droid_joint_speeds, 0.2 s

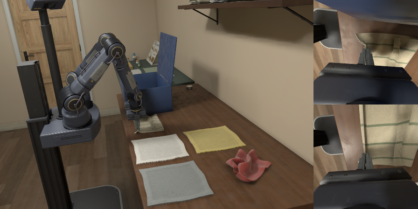R joints -14 49 -4 116 -26 19 -54, 394 -84 23, 0 14 -99, 100 1 0, 2. L joints -34 54 -20 112 -6 22 117, 397 71 22, 0 0 -100, 100 1 0, 2. Torso joints 546. Base. Camera 247 -1635 711, 17 93 -33, 98 -20 -8

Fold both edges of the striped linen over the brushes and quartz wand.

[0.01, -0.20, 0.10, -0.10, 0.08, 0.34, -0.02, 1.00, -0.05, -0.21, -0.03, -0.07, 0.00, 0.28, -0.04, 1.00, 0.000, 0.000, 0.000, 0.00]
